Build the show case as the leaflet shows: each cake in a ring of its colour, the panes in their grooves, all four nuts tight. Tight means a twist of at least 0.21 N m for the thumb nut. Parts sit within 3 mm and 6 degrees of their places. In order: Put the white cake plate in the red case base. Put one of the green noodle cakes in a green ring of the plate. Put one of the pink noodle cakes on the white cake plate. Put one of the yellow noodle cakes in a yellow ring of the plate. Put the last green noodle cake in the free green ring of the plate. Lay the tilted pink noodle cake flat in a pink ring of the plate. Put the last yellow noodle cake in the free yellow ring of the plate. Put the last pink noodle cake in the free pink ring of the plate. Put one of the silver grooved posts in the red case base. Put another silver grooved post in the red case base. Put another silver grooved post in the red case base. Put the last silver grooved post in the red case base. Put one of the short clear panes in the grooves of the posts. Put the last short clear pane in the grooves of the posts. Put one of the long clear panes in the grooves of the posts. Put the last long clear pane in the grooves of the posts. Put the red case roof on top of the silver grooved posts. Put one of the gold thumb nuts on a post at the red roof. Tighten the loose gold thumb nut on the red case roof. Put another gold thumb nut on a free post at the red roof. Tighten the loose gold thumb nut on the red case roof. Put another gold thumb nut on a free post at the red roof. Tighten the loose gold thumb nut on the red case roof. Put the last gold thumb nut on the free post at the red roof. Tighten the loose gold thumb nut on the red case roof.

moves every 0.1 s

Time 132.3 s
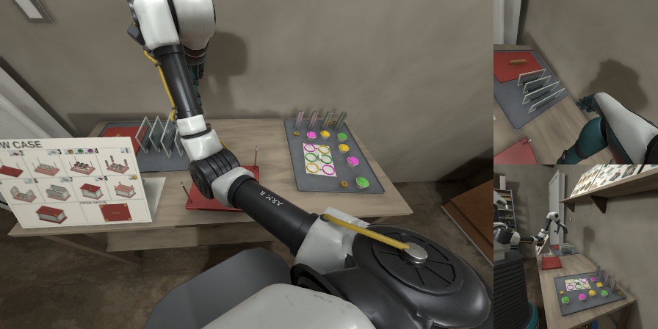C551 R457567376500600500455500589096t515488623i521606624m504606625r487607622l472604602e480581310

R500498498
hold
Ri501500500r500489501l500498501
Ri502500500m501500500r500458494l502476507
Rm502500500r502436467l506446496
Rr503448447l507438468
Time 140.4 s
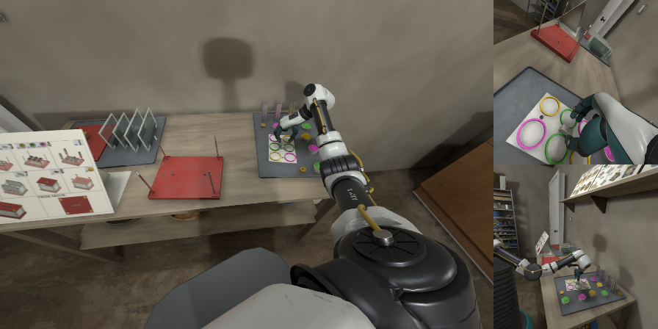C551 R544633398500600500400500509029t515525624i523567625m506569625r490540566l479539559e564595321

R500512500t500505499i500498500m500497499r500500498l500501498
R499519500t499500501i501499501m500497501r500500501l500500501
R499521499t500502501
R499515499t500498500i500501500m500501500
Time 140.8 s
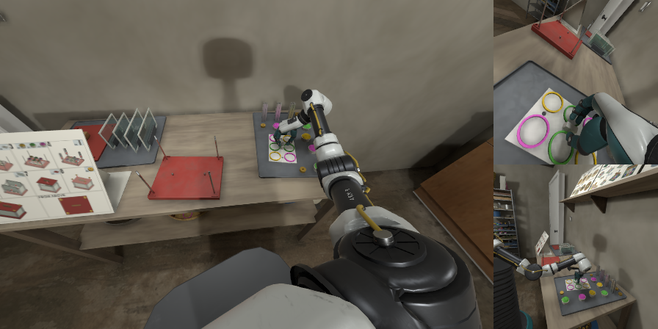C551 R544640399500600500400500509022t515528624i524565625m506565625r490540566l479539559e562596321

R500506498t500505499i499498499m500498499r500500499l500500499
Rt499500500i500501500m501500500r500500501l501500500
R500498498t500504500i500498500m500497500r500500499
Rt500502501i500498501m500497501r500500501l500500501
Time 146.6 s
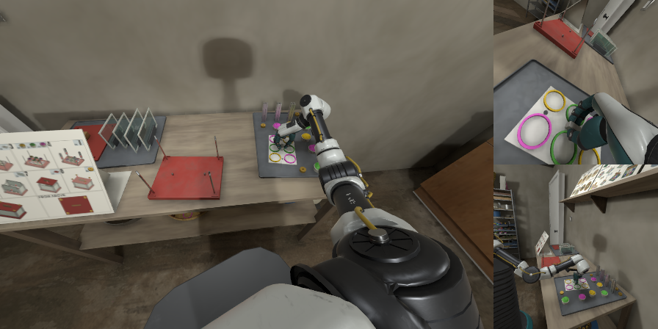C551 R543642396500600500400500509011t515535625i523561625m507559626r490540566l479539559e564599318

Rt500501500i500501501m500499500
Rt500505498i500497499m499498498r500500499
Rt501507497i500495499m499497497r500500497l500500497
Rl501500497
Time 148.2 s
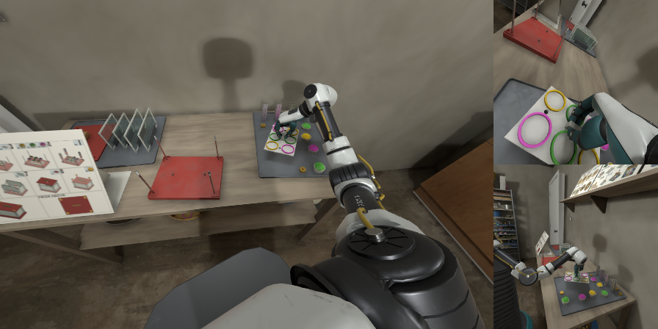C551 R540625397500600500406500534008t515536624i523560625m507559626r490542557l479541552e571598316

R485477502501519500500
R484475501500519500500
R481472501500518500500
R480468501500518500500
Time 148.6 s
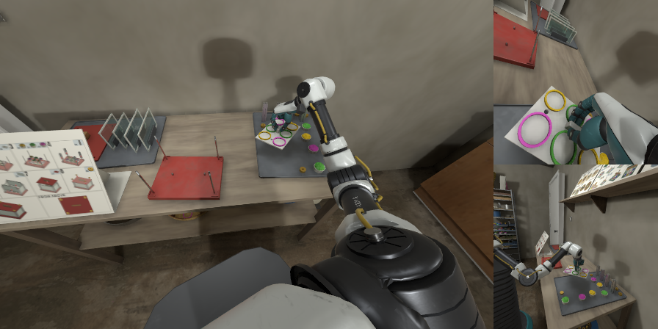C551 R534615398500600500418500558008t515536624i523560625m507559626r490542557l479541552e570599315

R476462501500519500500
R474457501500519500500
R474456499500518500500
R476459498500517499500
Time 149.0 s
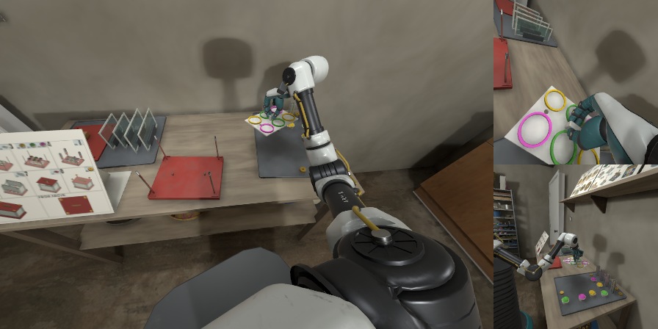C551 R524598399500600500437500577008t515536624i523560625m507559626r490542557l479541552e558600320

R483469497500514499500
R489479498500509500500
R495489498500505500500
hold
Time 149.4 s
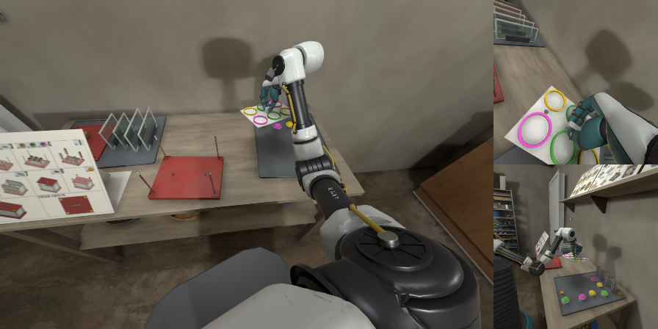C551 R520592399500600500447500584008t515536624i523560625m507559626r490542557l479541552e548598324

hold
B499500501
B494504509
B485510525
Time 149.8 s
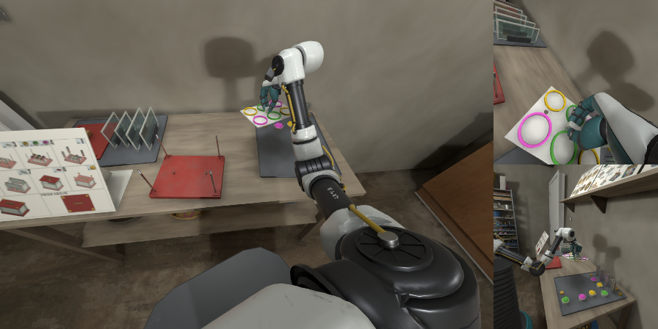C551 R520592398500600500446500584008t515536624i523560625m507559626r490542557l479541552e548598323

B475516542
B466520555
B459523564
B457524567
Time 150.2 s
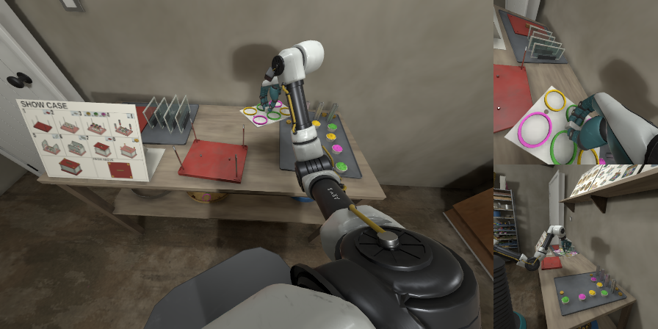C551 R520591398500600500446500584008t515536624i523560625m507559626r490542557l479541552e551598325

B459524566
B464521558
B471517546
B481512531
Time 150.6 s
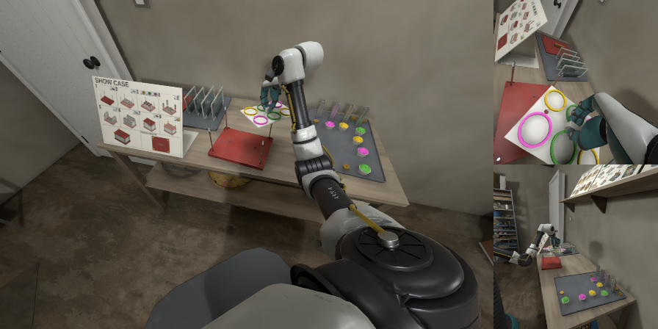C550 R520591399501600500446500584008t515536624i523560625m507559626r490542557l479541552e549598326

B492505514
hold
hold
hold
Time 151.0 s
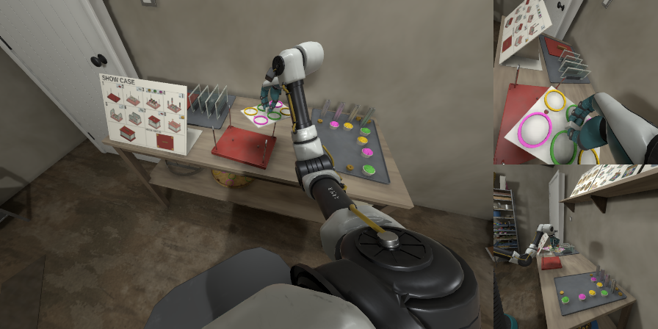C551 R520592399500600500446500584008t515536624i523560625m507559626r490542557l479541552e547598324

Rt501506499m499495498l500501500
hold
hold
hold
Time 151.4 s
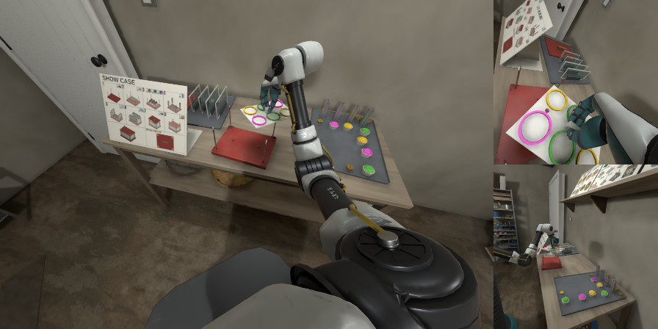C551 R520591399500600500446500584008t516535625i523560625m506558625r490542557l478542552e547598324

hold
hold
hold
R491501497500504500500t499507497
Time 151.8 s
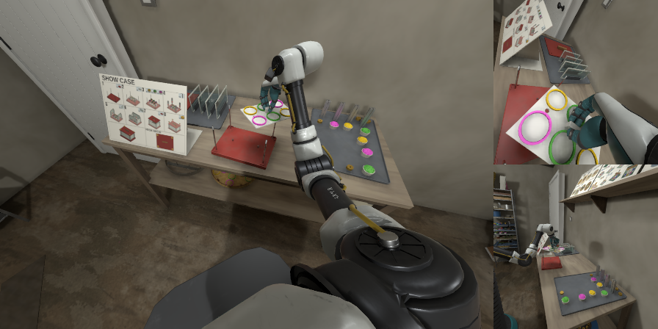C551 R520592399500600500447500585008t516535625i523560625m506558625r490542557l478542552e547598324

R483505497500509500500
R476508498500514500500
R475508498500517500500
R475509498501518501500
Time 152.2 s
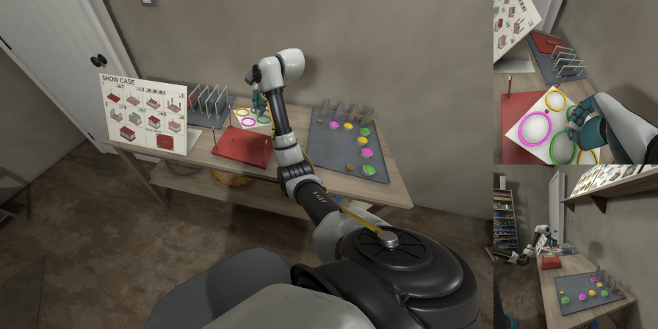C551 R511596398499600500465500594008t515536624i523559625m506558625r490542557l478542552e535602322

R477510499501518501500
R479511500501518500500
R481513501500518499500
R482518501500518499500
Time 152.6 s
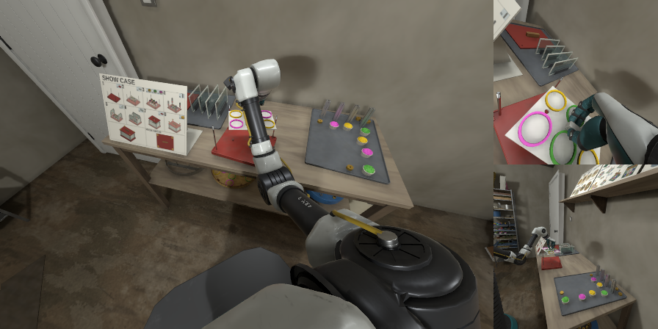C551 R502602399499600500490499600008t515536624i523559625m506558625r490542557l478542552e520606318

R484523502500518499500
R487531501500518499500
R491537500500518499500
R494543500500518499500
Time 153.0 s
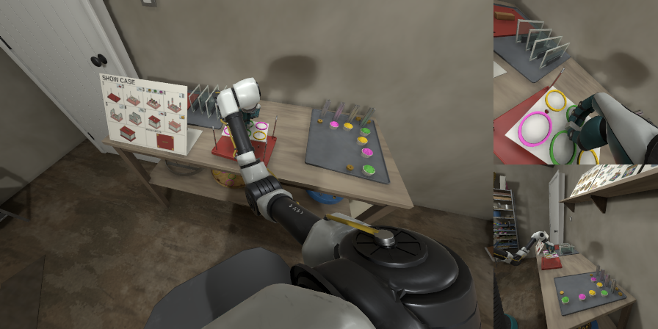C551 R498616400500600500517500599008t515536624i523559625m506558625r490542557l478542552e512610312

R496543500500517499500
R498535499500513500500
R500524499500509500500
R501512499
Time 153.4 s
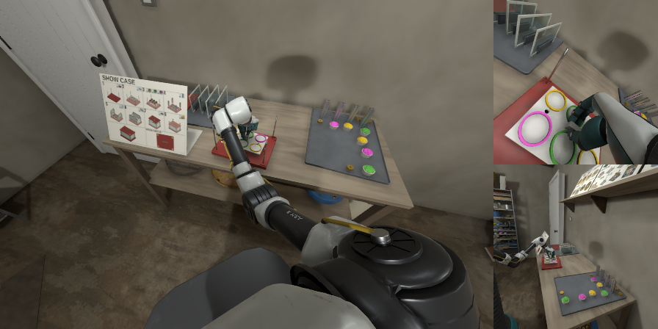C551 R498630400501600499533500594008t515536624i523559625m506558625r490542557l478542552e510613307

hold
hold
hold
hold
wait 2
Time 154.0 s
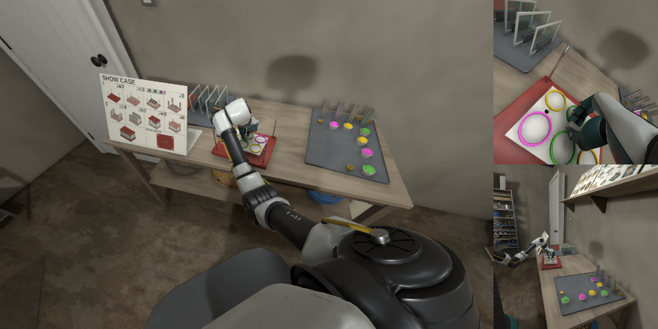C551 R498630401501600499533500594008t515536624i523559625m506558625r490542557l478542552e510614307

R499497499
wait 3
R499500501502498498500
R498502503503496496500
R498504501
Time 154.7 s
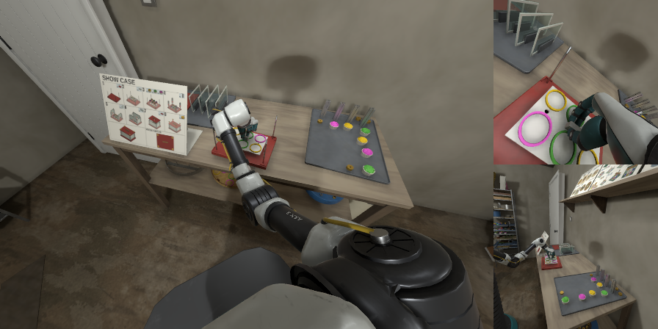C551 R497631402503600501531498595008t515536624i523559625m506558625r490542557l478542552e510614306

R499503500
hold
R500499499
R500498498
